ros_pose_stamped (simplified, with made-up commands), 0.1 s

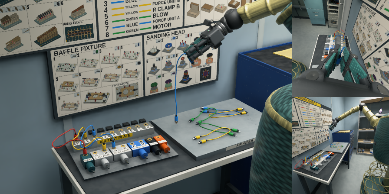R 774 -259 379, 28 79 -55, 91 -41 -12, 13. Base. Camera -415 921 931, 72 -57 -41, -63 -78 -2
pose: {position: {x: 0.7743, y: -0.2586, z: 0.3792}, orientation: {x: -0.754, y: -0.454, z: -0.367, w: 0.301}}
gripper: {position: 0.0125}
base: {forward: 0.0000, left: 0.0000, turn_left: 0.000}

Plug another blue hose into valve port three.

pose: {position: {x: 0.7907, y: -0.2279, z: 0.3778}, orientation: {x: -0.705, y: -0.467, z: -0.414, w: 0.337}}
gripper: {position: 0.0000}
